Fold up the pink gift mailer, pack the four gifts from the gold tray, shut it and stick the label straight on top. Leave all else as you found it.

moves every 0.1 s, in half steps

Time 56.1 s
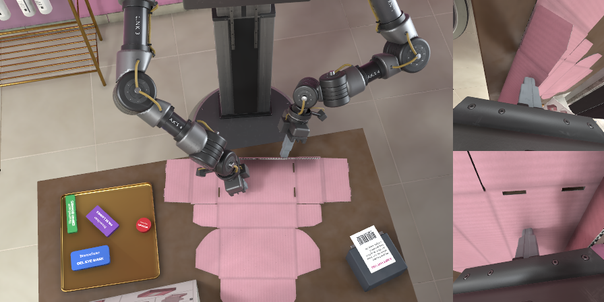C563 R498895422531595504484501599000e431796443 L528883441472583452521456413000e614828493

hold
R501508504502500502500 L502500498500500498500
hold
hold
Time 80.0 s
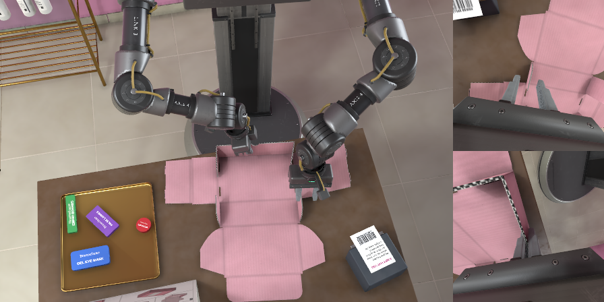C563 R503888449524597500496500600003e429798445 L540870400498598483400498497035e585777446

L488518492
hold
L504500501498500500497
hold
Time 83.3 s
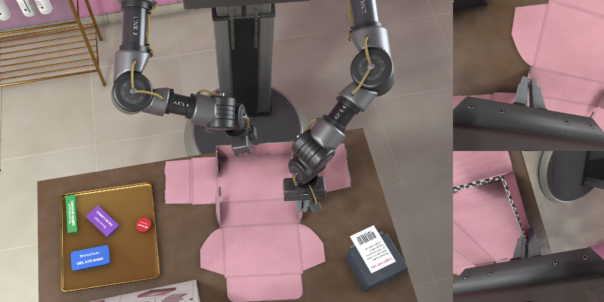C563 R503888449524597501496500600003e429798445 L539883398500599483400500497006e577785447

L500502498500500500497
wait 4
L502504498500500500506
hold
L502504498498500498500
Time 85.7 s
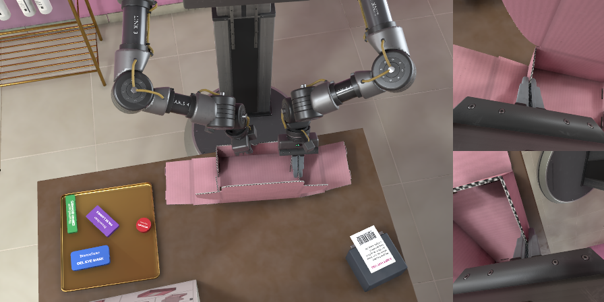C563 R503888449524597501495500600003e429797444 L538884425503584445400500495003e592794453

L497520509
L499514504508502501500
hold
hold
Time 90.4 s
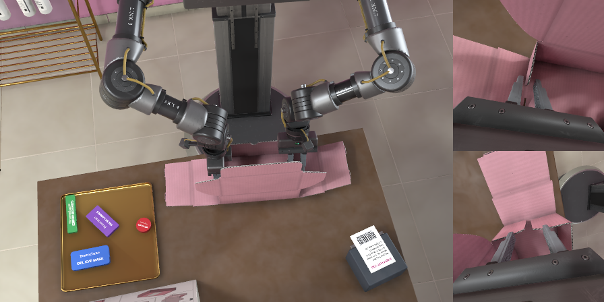C563 R479878428500600499497501600057e426780439 L537884429501586449400500497022e593795453

L525416514502498510500e544452496
L554438509503498518488e606456524
L586462503505496528500
L602476503506496534492
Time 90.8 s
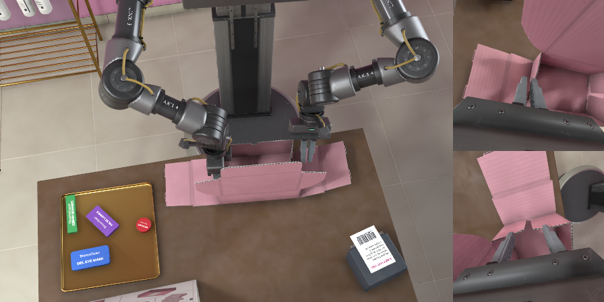C563 R479878428500600499497501600058e427780439 L546871432493586450401489495009e610786458

L608482500504498536500
L607484496504500536500
L604500490504500536500
L602520488504502534500
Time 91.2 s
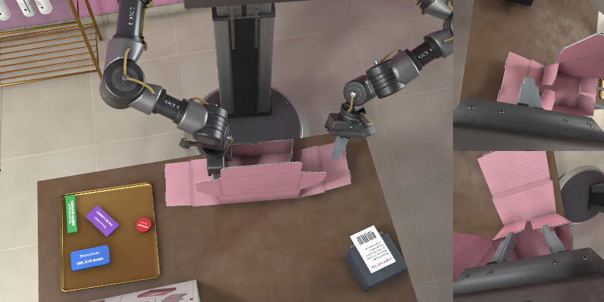C563 R479878428500600499497501600058e426780439 L566868432474584453406466493000e641783483

L603536484504504534500
L597538483501504530500
L565526489501502520500
L527512493
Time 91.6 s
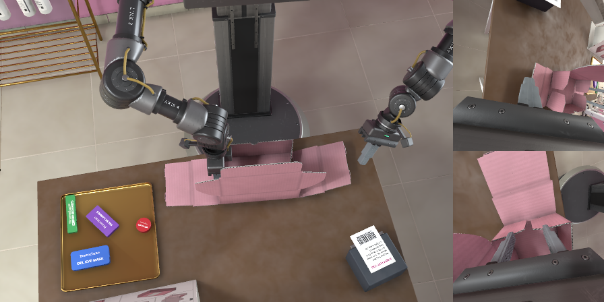C563 R479878428500600499497501600058e426780439 L584874430457578455414449494000e650783498

hold
hold
hold
hold
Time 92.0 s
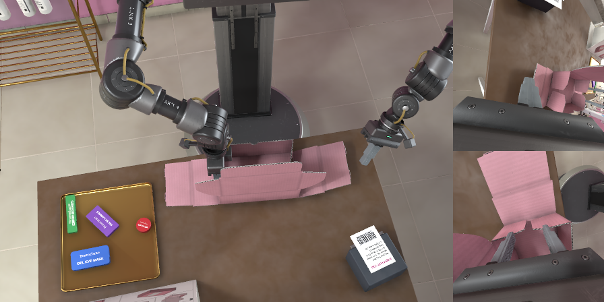C563 R479878428500600499497501600058e427780439 L585874430456578455414449494000e650783498

hold
L499504494
Le499496494
hold
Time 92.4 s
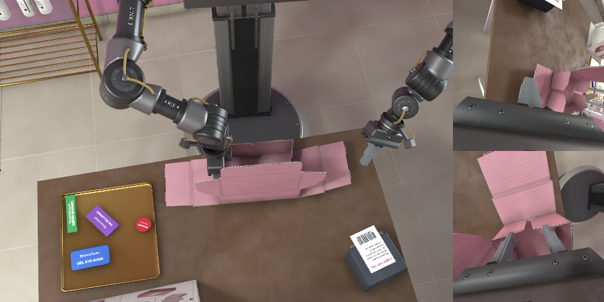C563 R479878428500600499497501600058e426780439 L585875430456578455414449494000e650783498

hold
hold
L497538496500500502500
L493570495
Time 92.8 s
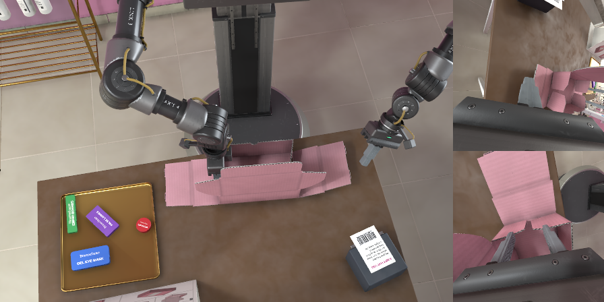C563 R479878428500600499497501600058e426780439 L585876429456578454415448494000e649784497

L483580495
L474560492
L457530495500500498500
L440502496501500494500
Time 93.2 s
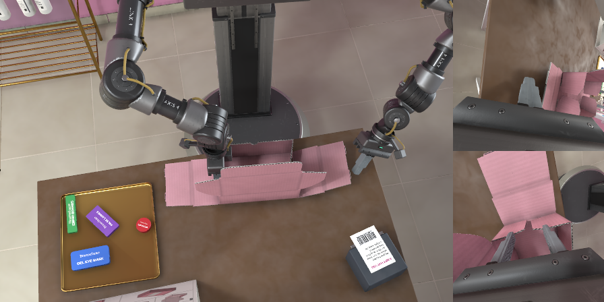C563 R479878428500600499497501600058e426780439 L580889429456578455415448494000e644793493

L430456494500500490500e483484462
L430424492502500486500
L428412492502500487500
L419422492502502489500
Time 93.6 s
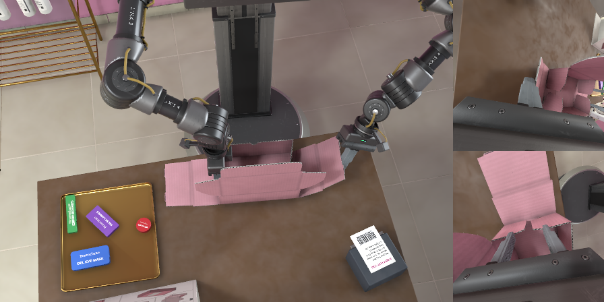C563 R479878428499600499497501600058e427780439 L567876429462581455411455494000e642787486

L415436490502500489500
L409446489500500490500
L407462492500500490500
L407478492502500487530e412486412
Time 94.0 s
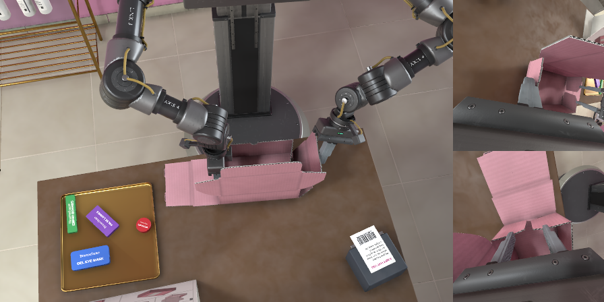C563 R479878428500600499497501600058e426780439 L551865427467583455408461494000e632784473

L417498492504500485500e400490416
L432514492503500481540e398494424
L455530496503500473540
L473536497502500467540
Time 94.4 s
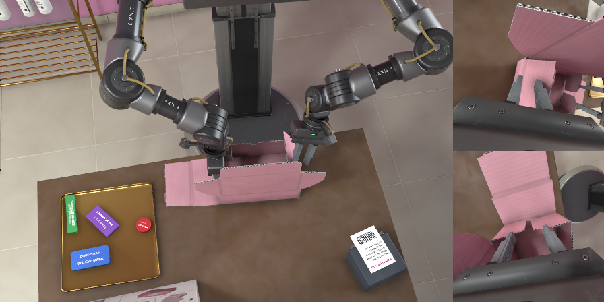C563 R479878428500600499497501600058e426780439 L537866427478587456404473493032e612783458

L481540497502500467540
L483542497503500471500
L485548496503500473500
L489554498504500475500
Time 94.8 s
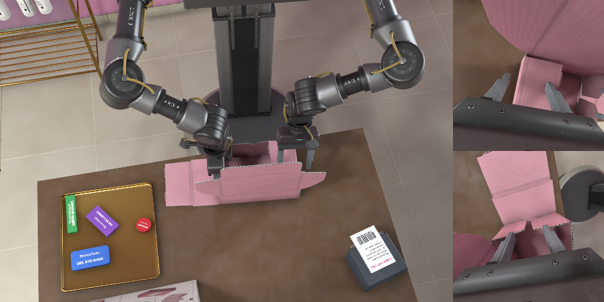C563 R479878428500600499497501600058e426780439 L534874426496590457401493493072e593785450

L499558496501500484500
L507560495501500494486
L513560496
L514560500502500500471
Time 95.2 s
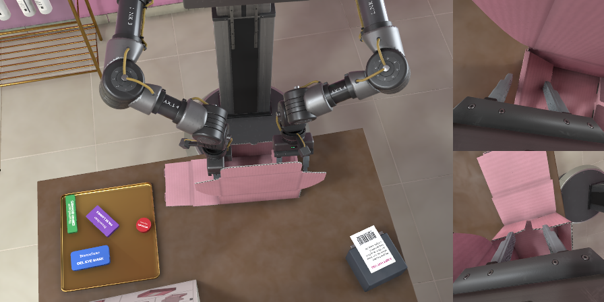C563 R479878428500600499497501600058e426780439 L534884426502590457400499493058e588792451

L514546500
L516532499502500498486
L510520496
L503514495500500500469
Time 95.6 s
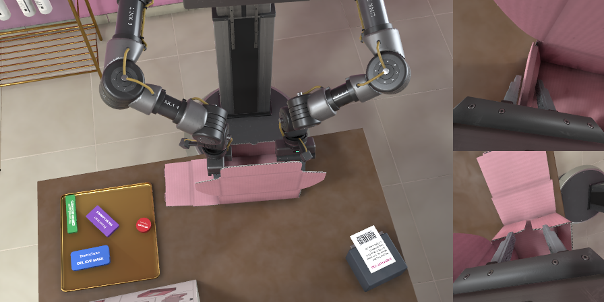C563 R479878428500600499497501600058e426780439 L536890427502590458400499493031e589795453

L505514495
L511514494502500498500
L511514494
L511512494
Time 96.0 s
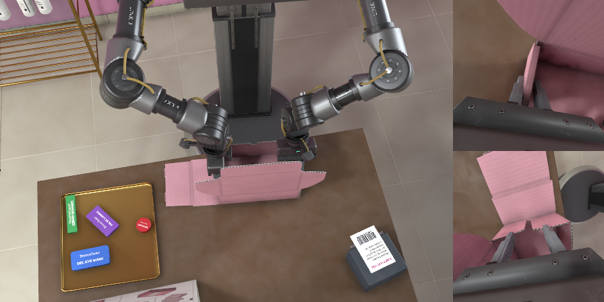C563 R479878428500600499497501600058e426780439 L536890427500590457400497493018e591795453

hold
L505510495
hold
L501508496
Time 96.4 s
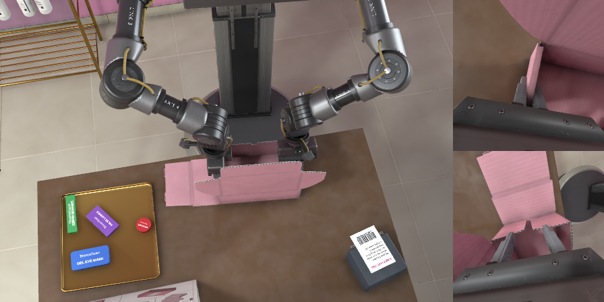C563 R479878428500600499497501600058e427780439 L537890426503590458400500493009e590795453

hold
hold
L499502496
hold
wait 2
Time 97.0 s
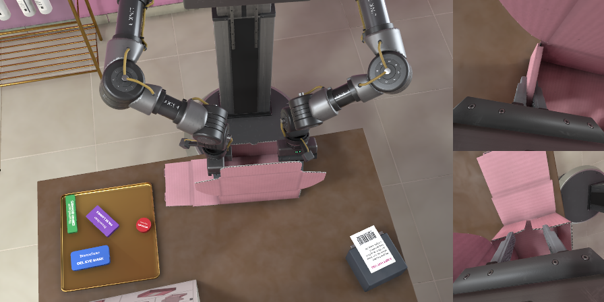C563 R479878428500600499497501600058e426780439 L537890426503590458400500493009e590795453

L499504496500500500509
L499508496
L499512494
L499516494
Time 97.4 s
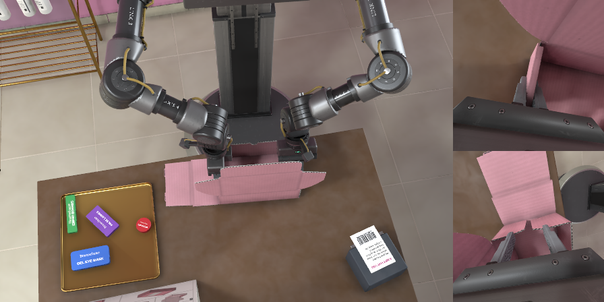C563 R479878428500600499497501600058e426780439 L537890426503590457400500493010e590795453

L499518494
L499522496
L500524498
L500526498
